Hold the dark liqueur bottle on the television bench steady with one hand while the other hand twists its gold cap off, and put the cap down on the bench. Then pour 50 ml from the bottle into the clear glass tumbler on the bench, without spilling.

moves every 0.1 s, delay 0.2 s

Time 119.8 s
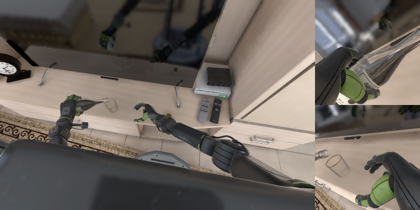C561 R468682335416554500500500600061t515509625i524585626m506585625r490540566l479539560e555617268 L389677346494582557513557419056t517489624i520417625m503418626r487417622l472411609e421622236

hold
hold
hold
L500499500500500501500
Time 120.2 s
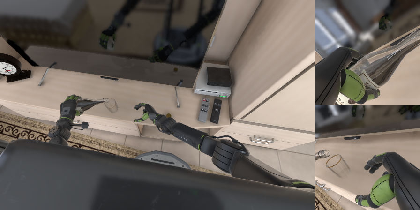C561 R468682335416554500500500600061t515509625i524585626m506585625r490540566l479539560e555617268 L389676346494582557513557419056t517489624i520417625m503418626r487417622l472411609e421622236

hold
L500498500
hold
hold
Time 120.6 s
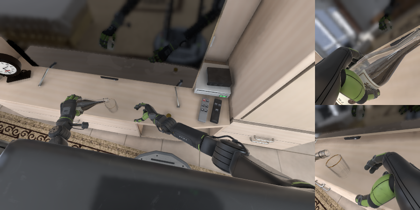C561 R468682335416554500500500600061t515509625i524585626m506585625r490540566l479539560e555617268 L389676346494582557512557419056t517489624i520417625m503418626r487417622l472411609e421622236

L500499499
hold
hold
L500499500499500501500
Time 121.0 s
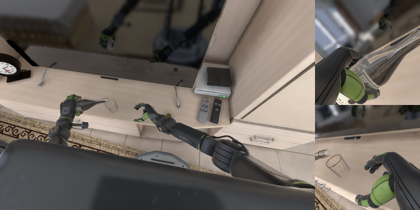C561 R468682335416554500500500600061t515509625i524585626m506585625r490540566l479539560e555617268 L389676346494582557512557419056t517489624i520417625m503418626r487417622l472411609e420622235

hold
hold
L501499499
hold
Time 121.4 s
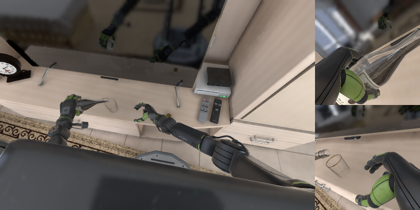C561 R468682335416554500500500600061t515509625i524585626m506585625r490540566l479539560e555617268 L389676346493582556512557418056t517489624i520417625m503418626r487417622l472411609e420622235

hold
hold
hold
hold
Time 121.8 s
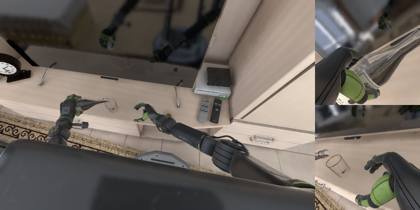C561 R468682335416554500500500600061t515509625i524585626m506585625r490540566l479539560e555617268 L389676345493582556512557418056t517489624i520417625m503418626r487417622l472411609e420622235

hold
hold
hold
hold
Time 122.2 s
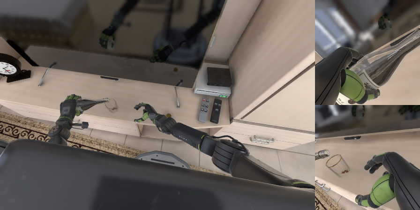C561 R468682335416554500500500600061t515509625i524585626m506585625r490540566l479539560e555617268 L389676345493582556512557418056t517489624i520417625m503418626r487417622l472411609e420622235

hold
hold
hold
hold
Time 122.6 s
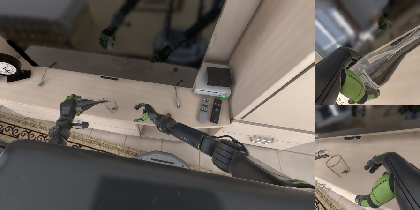C561 R468682335416554500500500600061t515509625i524585626m506585625r490540566l479539560e555617268 L389676346493582556512557418056t517489624i520417625m503418626r487417622l472411609e420622235

hold
hold
hold
hold
